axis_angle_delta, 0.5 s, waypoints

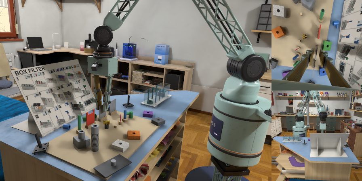R 772 29 84, 0 0 -100, 82 -57 0, 27. Base. Camera 751 1014 465, -14 -95 -29, -99 13 6

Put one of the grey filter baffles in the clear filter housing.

position: 0.0 0.0 0.0; rotation: -0.99 0.11 0.08 0.2; gripper: 0.0
base: 0.0 0.0 0.0
